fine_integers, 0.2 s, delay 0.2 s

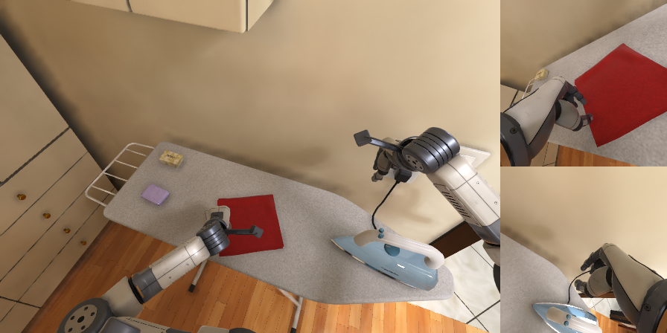R 543 12 1159, 0 0 -100, 100 0 0, 12, tips 15 28 124, 15 66 125, 6 44 74, -10 40 66, -22 39 60. L 358 361 921, 2 0 -100, -90 -43 -1, 12, tips 15 -27 125, 15 -65 125, 6 -44 75, -10 -40 66, -22 -39 60. Camera 73 179 1664, 58 21 -79, 35 -94 1
54326,1192,115916,22213,22215,2,1154,1518,2828,12412,1503,6586,12525,616,4377,7426,-975,4036,6647,-2153,3925,5993,35777,36077,92105,-26519,16697,-223,1202,1509,-2741,12455,1492,-6524,12532,624,-4363,7459,-967,-4020,6573,-2158,-3918,5968

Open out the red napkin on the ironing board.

54328,1189,115921,22209,22216,3,1153,1526,2889,12359,1475,6595,12525,606,4378,7490,-976,4036,6652,-2050,3887,5943,36065,36232,89383,-26523,16700,-215,1207,1527,-2742,12460,1469,-6555,12536,616,-4362,7468,-967,-4021,6577,-2144,-3919,5981
